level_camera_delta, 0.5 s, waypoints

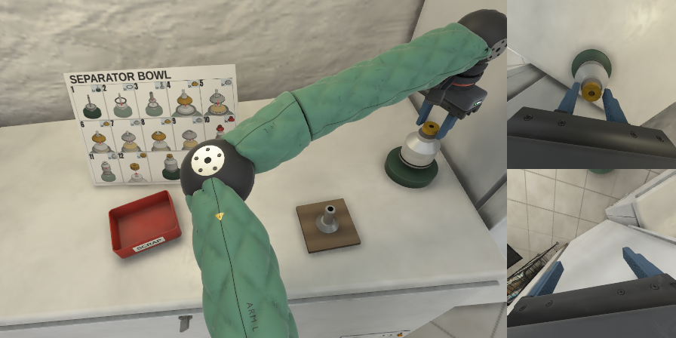R 690 423 251, 0 100 0, -97 0 24, 110. L 361 506 497, 0 100 0, -48 0 88, 43. Camera 662, -6 78 62, 100 8 0

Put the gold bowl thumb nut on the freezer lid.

R500501501500500500500 L500502500500622500500
